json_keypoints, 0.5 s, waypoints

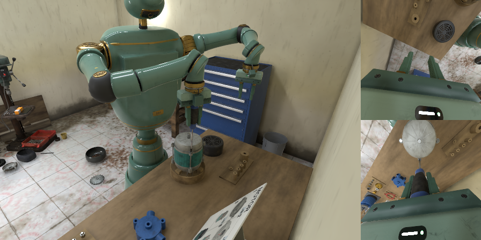R 445 -20 309, 5 -1 -100, 27 96 0, 29. L 391 337 312, 0 0 -100, -86 -50 0, 40. Base. Camera 971 -456 676, -72 52 -47, 58 82 1
{"right": {"points": [439.6, -18.6, 428.8, 438.8, -43.5, 308.9, 452.0, 3.7, 309.0]}, "left": {"points": [390.5, 336.6, 431.7, 364.9, 322.0, 311.6, 416.4, 352.0, 311.8]}, "base": [0.0, 0.0, 0.000]}

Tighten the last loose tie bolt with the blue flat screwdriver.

{"right": {"points": [439.4, -20.4, 424.4, 429.7, -37.9, 304.5, 457.1, -10.3, 304.5]}, "left": {"points": [391.2, 336.8, 431.6, 365.6, 322.2, 311.5, 417.0, 352.2, 311.6]}}
